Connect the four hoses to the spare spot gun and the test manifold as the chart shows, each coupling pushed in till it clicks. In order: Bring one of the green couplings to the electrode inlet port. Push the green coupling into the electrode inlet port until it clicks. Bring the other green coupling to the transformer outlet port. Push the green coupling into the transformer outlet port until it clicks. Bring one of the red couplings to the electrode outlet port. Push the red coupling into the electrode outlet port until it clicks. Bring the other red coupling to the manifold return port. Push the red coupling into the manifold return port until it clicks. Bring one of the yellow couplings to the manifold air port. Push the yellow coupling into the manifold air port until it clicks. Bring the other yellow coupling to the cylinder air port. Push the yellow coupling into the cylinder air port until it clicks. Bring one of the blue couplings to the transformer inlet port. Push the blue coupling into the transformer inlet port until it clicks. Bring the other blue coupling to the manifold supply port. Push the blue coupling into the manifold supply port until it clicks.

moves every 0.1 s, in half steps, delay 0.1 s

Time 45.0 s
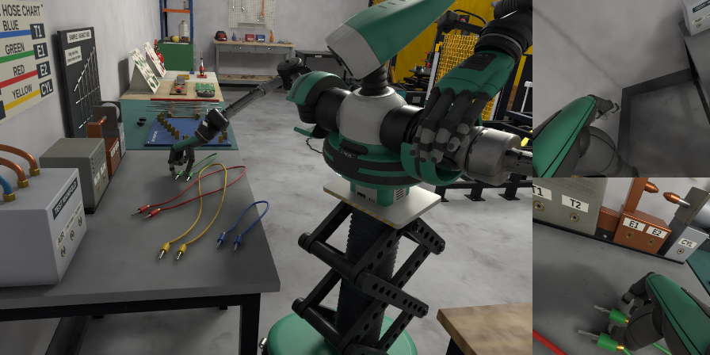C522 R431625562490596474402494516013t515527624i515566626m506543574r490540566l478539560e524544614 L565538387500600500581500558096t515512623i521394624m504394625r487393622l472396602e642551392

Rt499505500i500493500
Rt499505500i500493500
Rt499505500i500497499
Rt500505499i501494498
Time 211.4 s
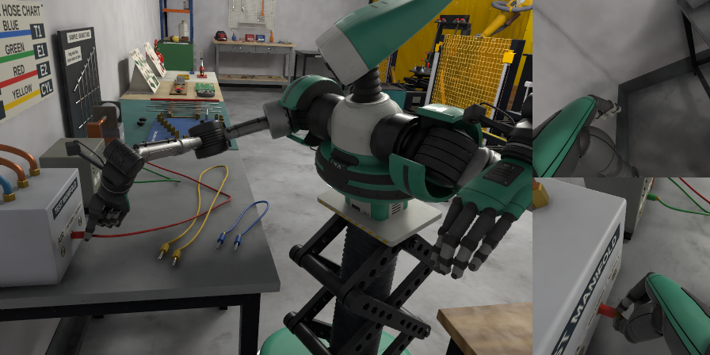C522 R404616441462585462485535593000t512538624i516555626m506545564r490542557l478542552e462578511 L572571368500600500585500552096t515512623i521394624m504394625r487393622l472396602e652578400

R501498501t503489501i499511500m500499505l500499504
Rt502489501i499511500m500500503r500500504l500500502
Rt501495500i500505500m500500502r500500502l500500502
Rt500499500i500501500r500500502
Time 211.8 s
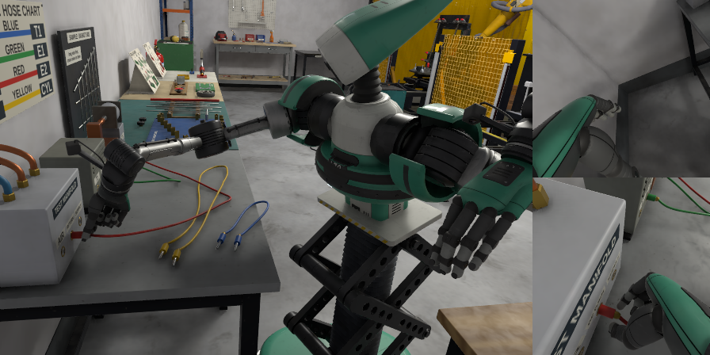C522 R404616441462584462485535593013t515527624i515567625m506544571r490541564l479540557e462578511 L572570368500600500585500552096t515512623i521394624m504394625r487393622l472396602e652578400

Rt500501500i500499500m500500502
Rm500500502l500500501
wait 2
R511482509t500499500i500501500
R520464520t500496500i500503500
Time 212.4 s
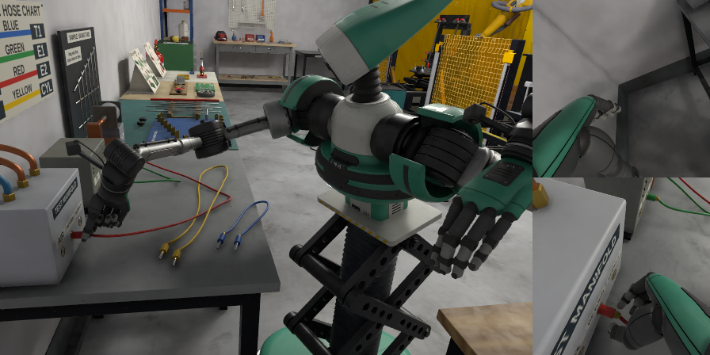C522 R404616441462584462485535593012t515528624i515566625m506544574r490541566l478540559e462578511 L572570368500600500585500552096t515512623i521394624m504394625r487393622l472396602e652578400

R526458523501498501500i500504500
R529466517503494500500
R528482513507484499500t500497500i500503500
R526494512510476499500t500497500
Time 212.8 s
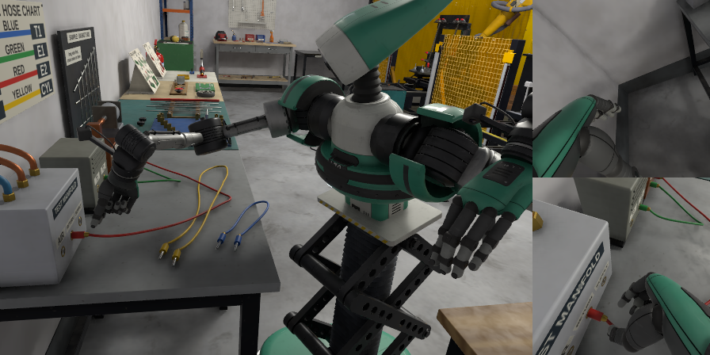C522 R410608445462585462482534592018t515524624i516570625m506544574r490541566l478540559e461578516 L572570368500600500585500552096t515512623i521394624m504394625r487393622l472396602e652578400

R528500510513474499500t500496500i500503500
R529500509513472499500i499503500
R531498508513472499500t500496500i499504500
R531498508511472501500e497492524
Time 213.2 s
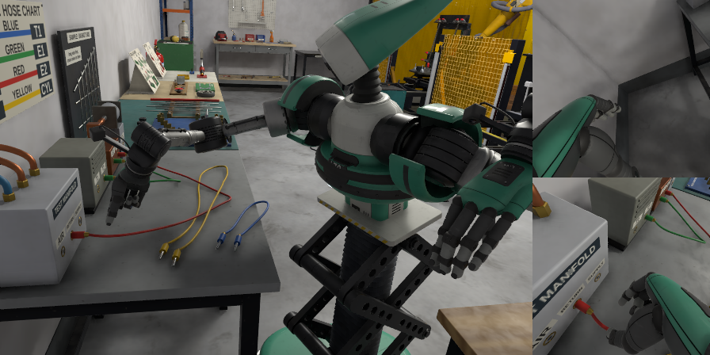C522 R416608447470588463465526590024t515520624i515573625m506544574r490541566l478540559e461578521 L572570368500600500585500552096t515512623i521394624m504394625r487393622l472396602e652578400

R531498508511472501500t500496500i500503500
R529498506513472499500
R529500506513472499500t500496500i500504500
R528500505510472499500t500498500i500502500
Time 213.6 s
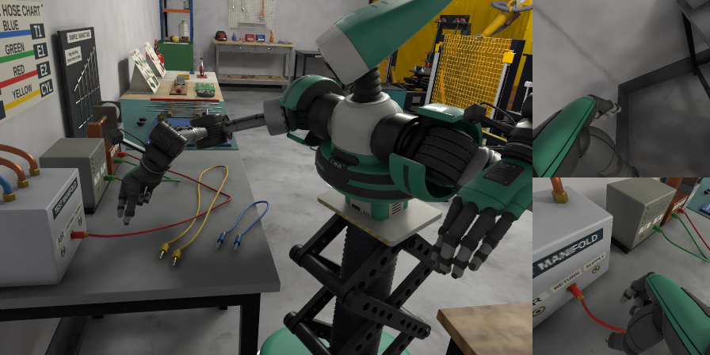C522 R423607449477591465446518582029t515516624i515577625m506544574r490541566l478540559e460577526 L572570368500600500585500552096t515512623i521394624m504394625r487393622l472396602e652578400

R528500505510474499500t500496500i500504500
R528498502513474499500t500498500i500502500
R528498502513472499500t500496500i500504500
R530498500513472499500t500498500i500502500
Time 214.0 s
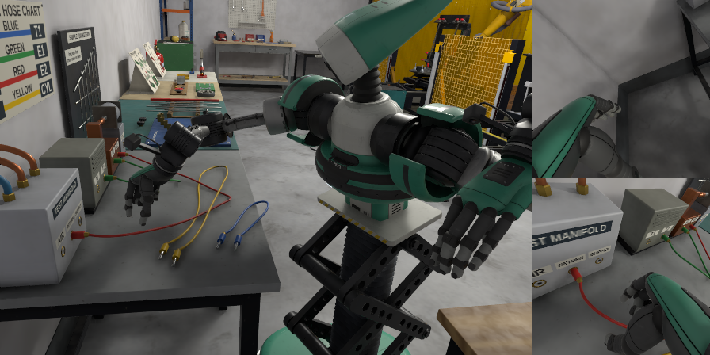C522 R429608450483593469432512573034t515513624i515581625m506544574r490541566l478540559e460576530 L572570368500600500585500552096t515512623i521394624m504394625r487393622l472396602e652578400

R530500500511472501500t500496500i500504500
R528500502511472501500t500498500i500502500e499488514
R528502502510472499500t500496500i500504500
R531500499510472499500t500498500i500502500
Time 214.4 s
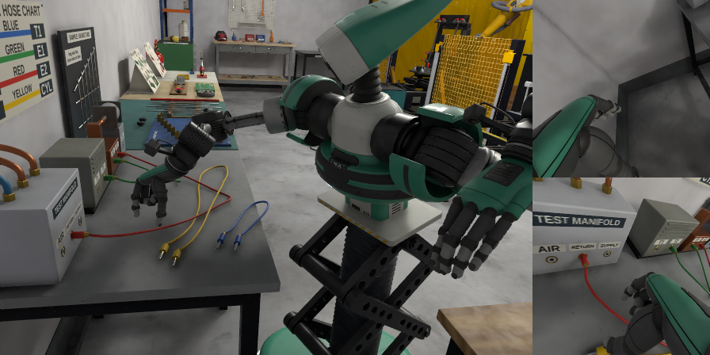C522 R436608451489596475417505555040t515509624i515585625m506544574r490541566l478540559e460575532 L572570368500600500585500552096t515512623i521394624m504394625r487393622l472396602e652578400

R531502499513474499500t500496500i500504500
R529500496513474499500t500498500i500502500
R530500495513472499500t500496500i500504500
R532500493511472501500i500502500
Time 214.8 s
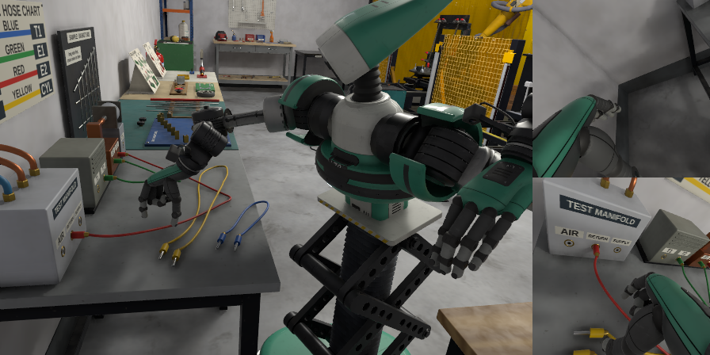C522 R443608451494598482407501538046t515505624i515589625m506544574r490541566l478540559e460574534 L572571368500600500585500552096t515512623i521394624m504394625r487393622l472396602e652578401

R530500492510472499500t500495500i500504500
R530500489510472499500t500497500
R529500490511474501500t500496500i500504500
R525502492510478499500e496490493
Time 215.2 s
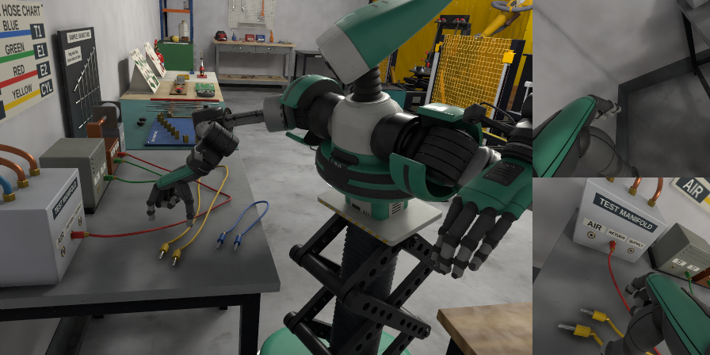C522 R449608449497599490401499517053t515501624i515593625m506544574r490541566l478540559e460573533 L572570368500600500585500552096t515512623i521394624m504394625r487393622l472396602e652578401

R520502493507482499500t500498500i500502500
R513502494506488500500
R507500496503494500500
hold
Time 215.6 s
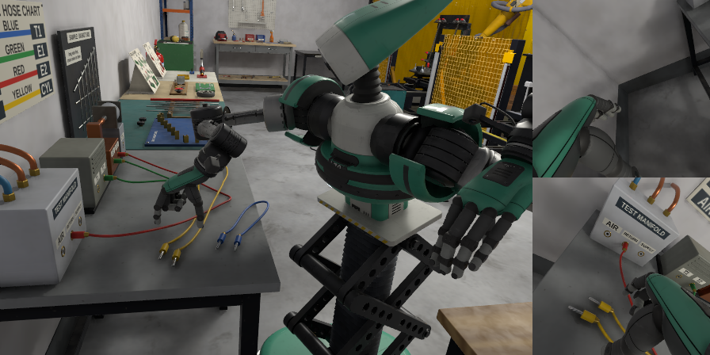C522 R454609448498600495400498504057t515498624i515596625m506544574r490541566l478540559e459572532 L572571368500600500585500552096t515512623i521394624m504394625r487393622l472396602e652578400

hold
hold
Ri501501500m500500501
Rt500497500i503503500m499501512
Rt500494500i506507500m498514535
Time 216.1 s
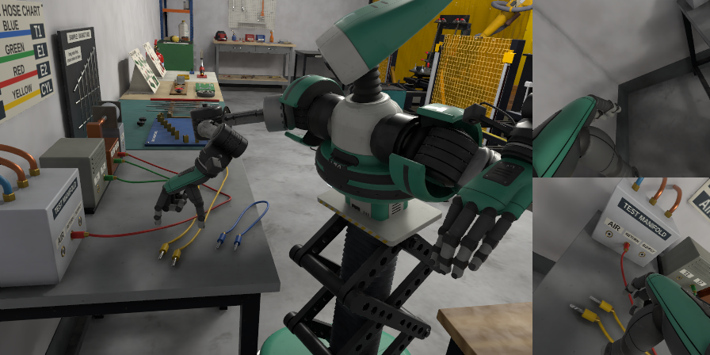C522 R454609448498600496400498503057t515498624i515596625m506544575r490541566l478540559e459572531 L572570368500600500585500552096t515512623i521394624m504394625r487393622l472396602e652578400

Rt500492499i507508499m499537546
Rt501493499i506506499m501557535
Rm502546515
Rm501527501
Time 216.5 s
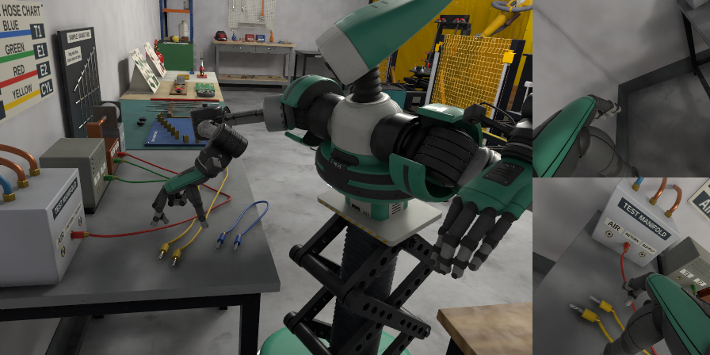C522 R454609448498600496400498503087t515490624i522603625m505580624r490541566l478540559e459572531 L572570368500600500585500552096t515512623i521394624m504394625r487393622l472396602e652578400

Rt500499500
hold
Rm500501500
B504498500
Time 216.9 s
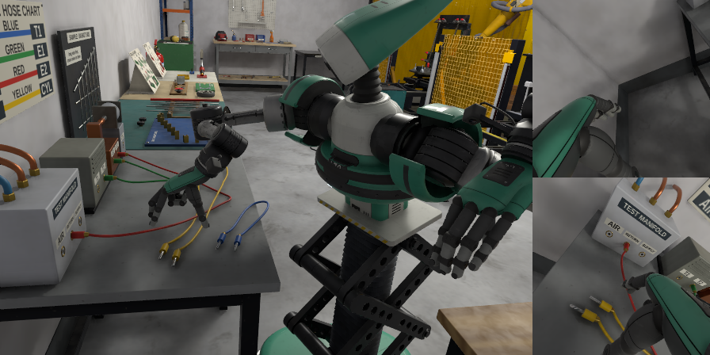C522 R454609448498600496400498503096t515487623i524606624m506606625r490541566l478540559e459572531 L572570368500600500585500552096t515512623i521394624m504394625r487393622l472396602e652578400

B512494500
B519491499
B519491499
B513494499
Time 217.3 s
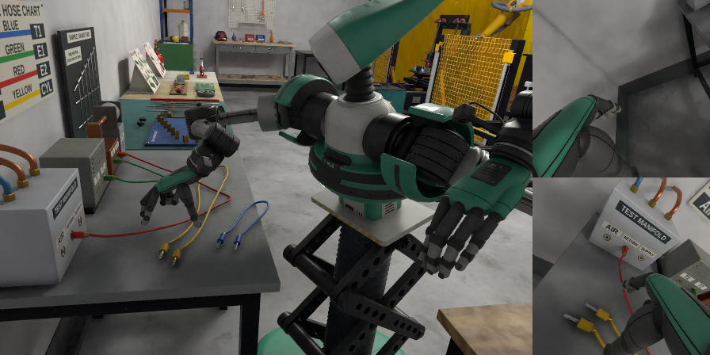C522 R448609447498600496400498503096t515487623i524606624m506607625r490541566l478540559e454572531 L566570367500600500585500552096t515512623i521394624m504394625r487393622l472396602e647578400

hold
hold
hold
hold
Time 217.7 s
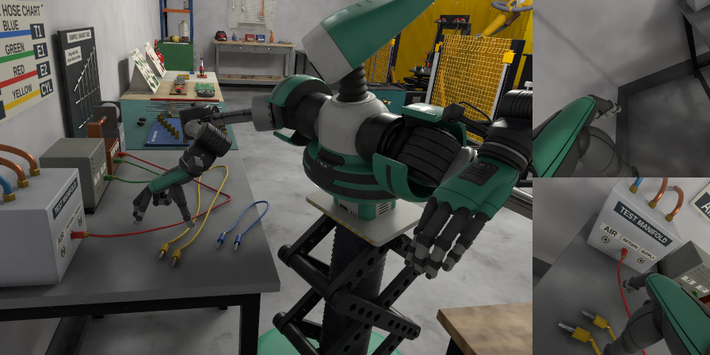C522 R446608447498600496400498503096t515487623i524606624m506607625r490541566l478540559e451572531 L564570367500600500585500552096t515512623i521394624m504394625r487393622l472396602e643578399

hold
hold
hold
hold
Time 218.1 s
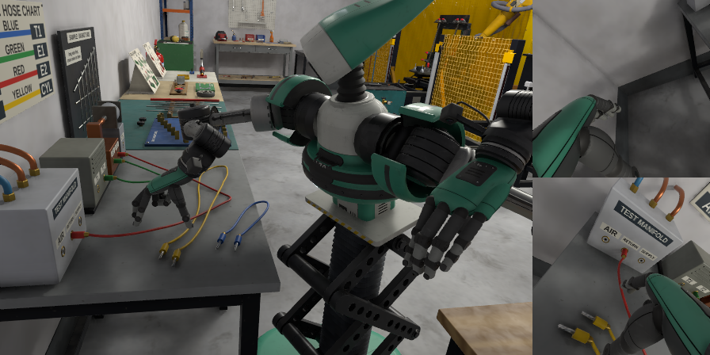C522 R445609447498600496400498503096t515487623i524606624m506607625r490541566l478540559e451572531 L563571367500600500585500552096t515512623i521394624m504394625r487393622l472396602e643578399

R500504500t500507501i500494501m500494500
R499510501t500513501i500489501m500488500
R499516499t500515501i500488500m500488500
R500516497i500488500m500488500
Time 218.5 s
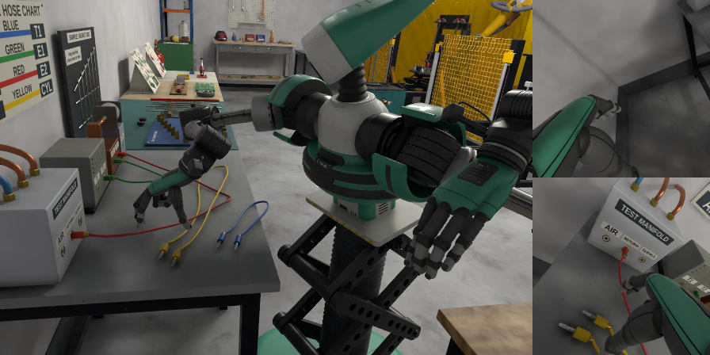C522 R445610447498600496400498503092t515493624i524599625m506600625r490541566l478540559e451572531 L563570367500600500585500552096t515512623i521394624m504394625r487393622l472396602e643578399

R501518499i500488500m500488500
R500518500i500487500m500488500
R499518499t499501498i500488500m500488500
R499516499t499507500i500488500m500488500
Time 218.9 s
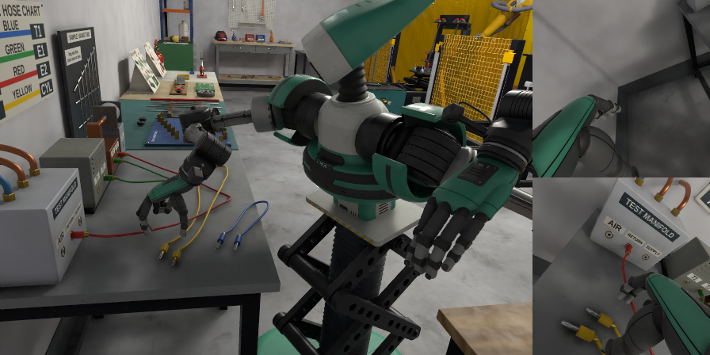C522 R445614447498600496400498503062t515504625i524580625m506582625r490541566l478540559e451574531 L563570367500600500585500552096t515512623i521394624m504394625r487393622l472396602e643578399

R499516499t500512500i500488500m500488500
R499514499t500512500i500495500m500493500
R501512499t500511500i500496500m500495500
R501508499t500511500m500497500
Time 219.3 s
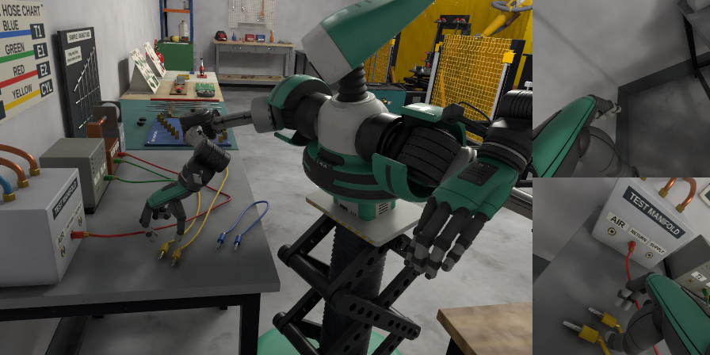C522 R445618446498600496400498503038t515517625i524569625m506570625r490541566l478540559e452575531 L563570367500600500585500552096t515512623i521394624m504394625r487393622l472396602e643578399

Rt500502500i500497500
Rt501510498i499493499m500493498r500500498l501500499
Rt500504500i499500500m501500500r500499500l500499500
Rt500509498i500498499m500497499r500500499
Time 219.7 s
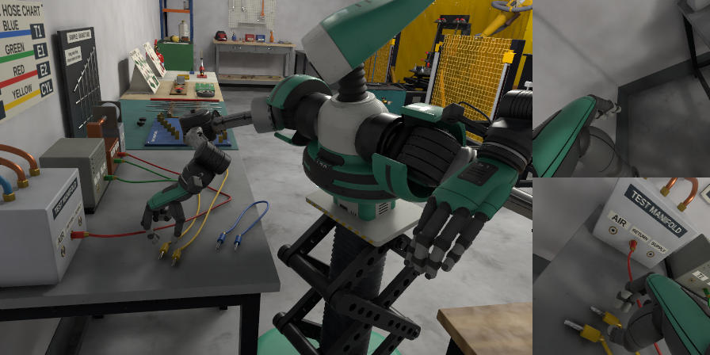C522 R445619446498600496400498503022t515527624i523563625m506564624r490541565l479540559e452576531 L563570367500600500585500552096t515512623i521394624m504394625r487393622l472396602e643578399

Rt499499501i501503501m500503501r500500501l500500501
hold
R500500500500498500500t500497501
R497504500500496500500i500501500
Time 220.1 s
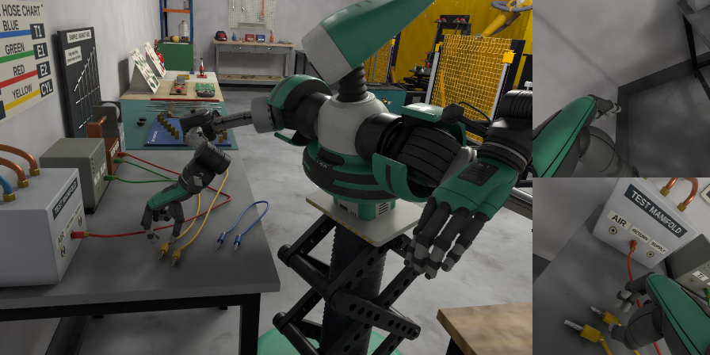C522 R445618446498600496400498503024t515527625i524566626m506566625r490540566l479539560e452576531 L563570367500600500585500552096t515512623i521394624m504394625r487393622l472396602e643578399

R494508500501496499500
R497510500
R500510500500498500500
R500510500
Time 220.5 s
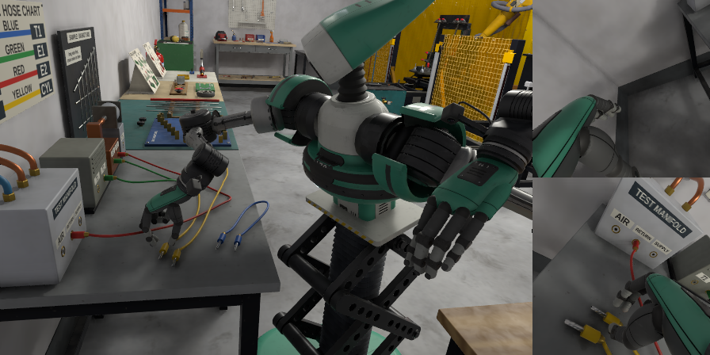C522 R445620446499600497400499500025t515527624i524567626m506567625r490540566l479539560e452576531 L563570367500600500585500552096t515512623i521394624m504394625r487393622l472396602e643578399

R500510500
R500510500
R500510500
R500508500
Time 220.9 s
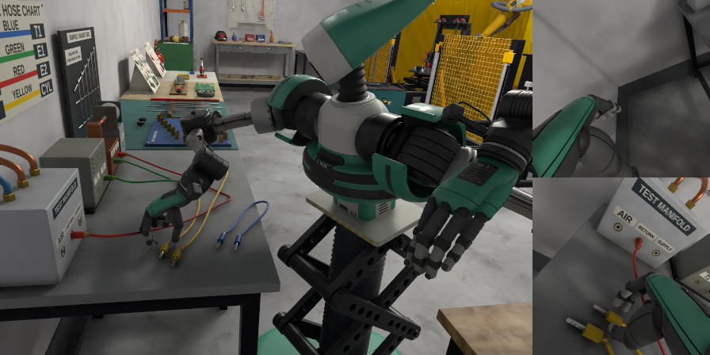C522 R445623446498600496400498500025t515527624i524567626m506567625r490540566l479539560e452577532 L563570367500600500585500552096t515512623i521394624m504394625r487393622l472396602e643578399

hold
R501502499
R501504501
R501504501
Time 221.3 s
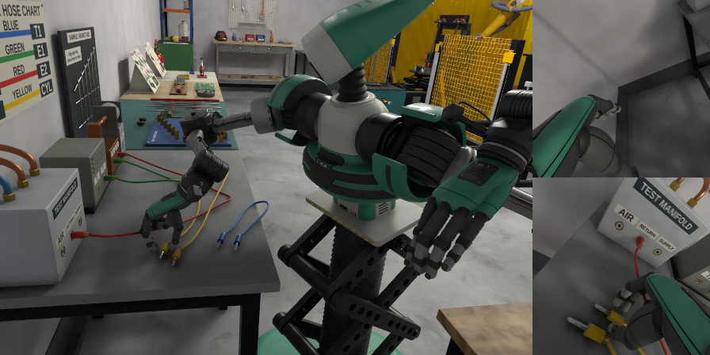C522 R445624446498600496400498500025t515527624i524567626m506567625r490540566l479539560e453578532 L563570367500600500585500552096t515512623i521394624m504394625r487393622l472396602e643578399

R501504501
R500504500
R499504501
R500504500
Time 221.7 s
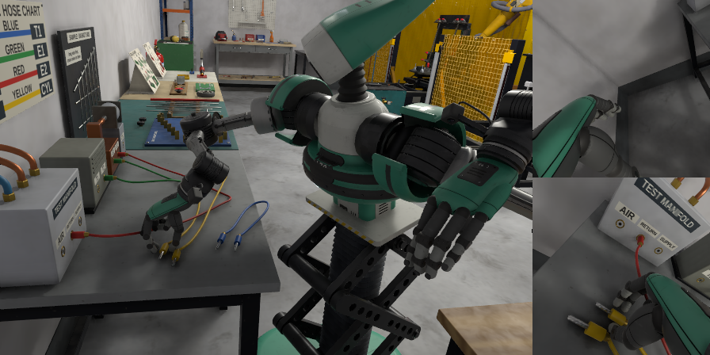C522 R445625446498600496400498500025t515527624i524567626m506567625r490540566l479539560e453578532 L563570367500600500585500552096t515512623i521394624m504394625r487393622l472396602e643578399

R500504500
R500506500
R500500500
Rt500499500
hold
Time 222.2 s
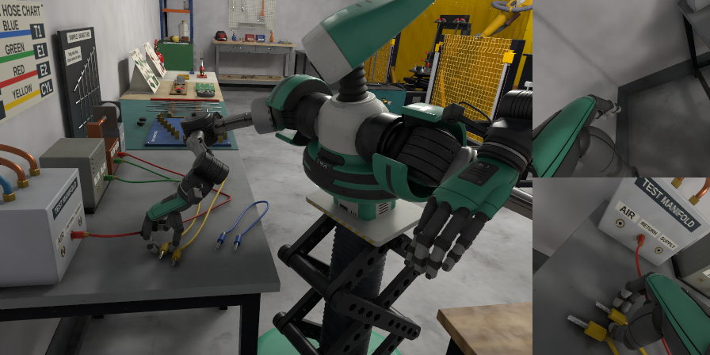C522 R445625446499600496400499500024t515527624i524567626m506567625r490540566l479539560e453578532 L563571367500600500585500552096t515512623i521394624m504394625r487393622l472396602e643578399

hold
R500500500
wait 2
R500502500
R500504500i500497499m500499500
Rt500504500i500494500m500495500
hold
Rt500505500i500495500m500495500
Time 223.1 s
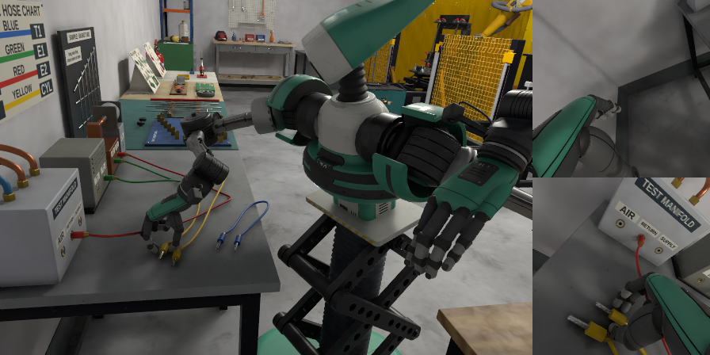C522 R445625446498600496400498500022t515527624i524564625m506565625r490540566l479539560e453578532 L563570367500600500585500552096t515512623i521394624m504394625r487393622l472396602e643578399

Rt500505500i500494500m500495500
Rt501505500i500494500m500495500
Rt501506500m500495500
Rt501502499i499500499m500495499
